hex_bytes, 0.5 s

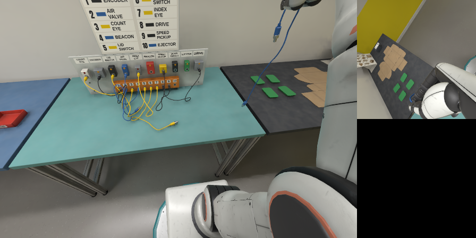R 310 24 473, 26 37 89, 60 66 -45, 0, tips 22 59 177, 23 74 179, 9 64 89, -14 61 79, -31 59 72. Base. Head -8 49. Camera 1407, 0 75 66, 100 0 0

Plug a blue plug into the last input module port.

800800800800800800FFF800800800800800800800800800800800800800800800800800800800800
